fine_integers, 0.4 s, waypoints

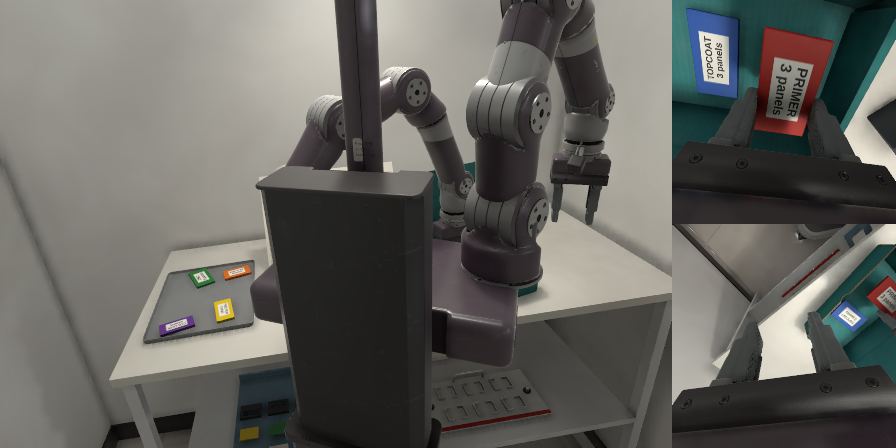R 284 -309 279, -1 1 -100, -1 100 1, 50. L 373 -63 82, -2 1 -100, -69 72 2, 54. Base. Camera -624 -211 659, 83 39 -41, 39 -92 -9
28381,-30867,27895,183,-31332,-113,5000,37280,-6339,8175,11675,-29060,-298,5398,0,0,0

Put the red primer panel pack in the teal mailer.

28363,-30819,27910,179,-31327,-114,5000,37748,-6794,1975,11711,-29105,-92,4436,5,2,-1
